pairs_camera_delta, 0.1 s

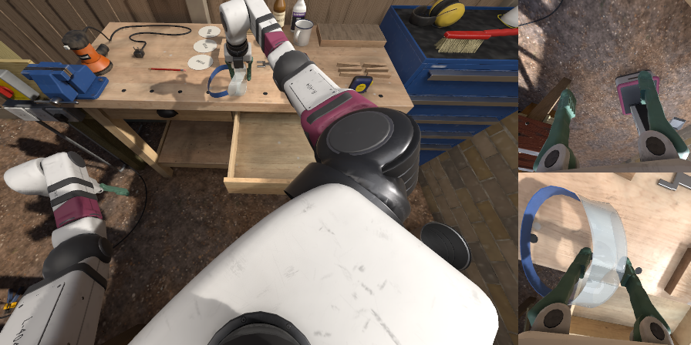R -70 -376 668, -1 17 98, 100 -4 2, 43. L -505 103 578, 0 44 90, 73 -61 30, 100. Camera 1383, 0 -44 -90

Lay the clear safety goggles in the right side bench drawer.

R: position x=+1 y=-9 z=-20 rotation rx=-0.1 ry=+0.1 rz=+0.0 grip=-10 | L: position x=+0 y=+0 z=-1 rotation rx=+0.1 ry=+0.0 rz=+0.0
